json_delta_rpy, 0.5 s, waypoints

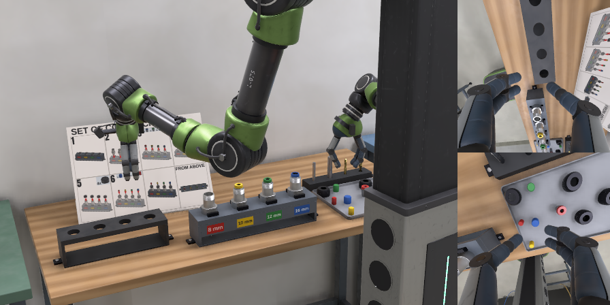R 476 -297 955, 0 1 -100, -33 -94 -1, 35, tips 0 -27 145, 12 25 146, -12 25 147. L 559 368 1057, -1 0 -100, 92 -39 0, 41, tips 0 29 145, 12 -28 147, -12 -29 147. Base. Camera -957 954 1690, 81 -47 -35, -51 -86 -3

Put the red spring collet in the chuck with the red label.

{"right": {"position": {"x": -5.8, "y": -75.8, "z": -68.0}, "rotation": {"roll": -0.4, "pitch": 0.1, "yaw": 1.9}, "thumb": {"thumb_x": 0.0, "thumb_y": 0.5, "thumb_z": -0.1}, "index": {"index_x": 0.0, "index_y": -0.6, "index_z": -0.1}, "middle": {"middle_x": 0.0, "middle_y": -0.1, "middle_z": -0.1}}, "left": {"rotation": {"roll": 0.1, "pitch": 0.0, "yaw": 0.0}, "grip": 0.33, "thumb": {"thumb_x": 0.0, "thumb_y": 0.1, "thumb_z": 0.0}, "index": {"index_x": 0.0, "index_y": -0.3, "index_z": 0.1}, "middle": {"middle_x": 0.0, "middle_y": -1.0, "middle_z": -0.1}}, "base": {"forward": 0.1, "left": 0.2, "turn_left": 0.0}}
